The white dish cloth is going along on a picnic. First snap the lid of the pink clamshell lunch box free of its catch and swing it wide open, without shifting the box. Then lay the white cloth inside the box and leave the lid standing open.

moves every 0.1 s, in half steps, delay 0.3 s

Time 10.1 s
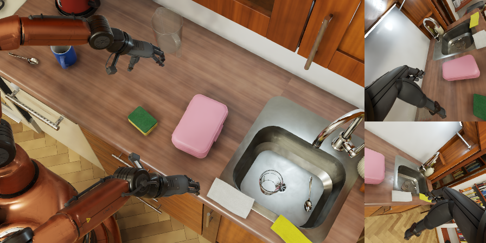C566 R489809335500600500598500521081t513490603i518589604m503589605r489590602e416730278 L464800429500600500402500479080t513510603i518411604m503411605r489410602e371728401

hold
Lt506497501i500497499m500499500
Lt531478501i501492497m500492499r500497499
Lt548452489i503480488m500478494r499489496
Lt541431472i504474481m500472489r497477488
Lt508427461i504477481m500476487r496475483
Lt487449470i502487487m500483487
Lt483474484i501496496m500492493
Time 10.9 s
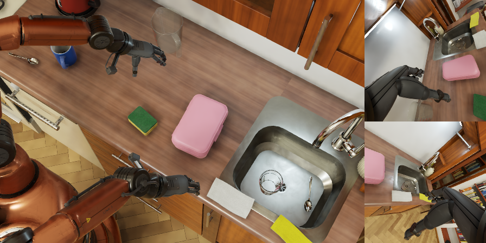C566 R489809335500600500598500521081t513490603i518589604m503589605r489590602e416730278 L464800429500600500402500479076t544490604i519403601m503400604r489405601e371728401

Lt493492494i500501500m500498497r500498498
Lt496497499i499515508m501509507r500503503
Lt500501502i498534508m501530513r502519511
Lt502503503i498542500m501544507r503538510
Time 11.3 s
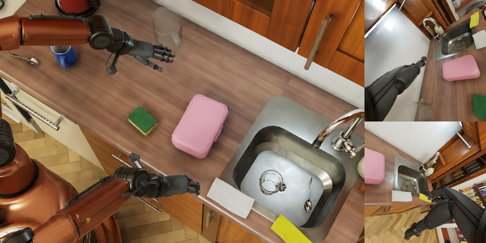C566 R489809335500600500598500521081t513490603i518589604m503589605r489590602e416730278 L464800429500600500402500479027t553418565i522383586m503374589r485381585e371728401

Li499530493m500542497r503540502
Lt503503501r501530495
Li500505497
Lm500503498r500507497
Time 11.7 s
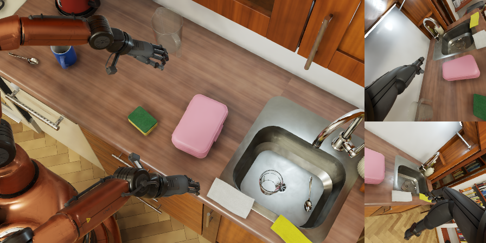C566 R489809335500600500598500521081t513490603i518589604m503589605r489590602e416730278 L464800429500600500402500479000t551417566i520418595m504404601r487402595e371728401

hold
L516516490496502500500r500502499
L543544473489508500500
L560564464486510498500
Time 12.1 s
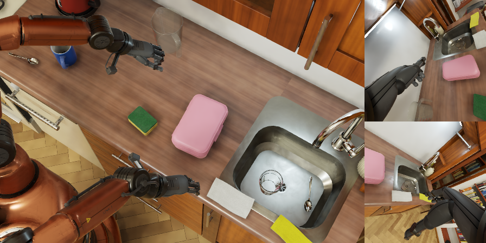C566 R489809335500600500598500521081t513490603i518589604m503589605r489590602e416730278 L464800429500600500402500479000t554419567i520432588m504428594r488432590e371728401

L568568461484510497500
L567568458483510499500
R498498499 L565566459483510499500
L564568461484510497500
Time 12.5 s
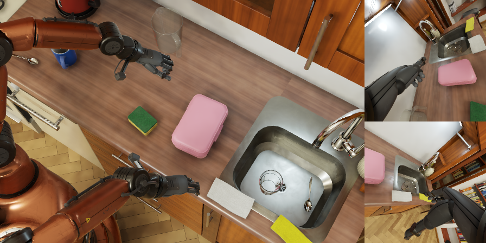C566 R489809335500600500598500521081t513490603i518589604m503589605r489590602e416730278 L472809424500600493401499483000t554420567i520433588m504429593r489434589e380732404

L562568460484512497500
L563570458486512498500
L568574456486510498500
L567572458484510497500
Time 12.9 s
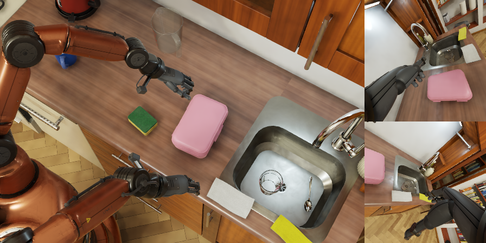C566 R489809335500600500598500521081t513490603i518589604m503589605r489590602e416730278 L485822415500598482400498490000t554420567i520433588m504429593r488434589e395743411

L560564464484510497500
L559566467487508499500
L558572469492504499500
L557578471
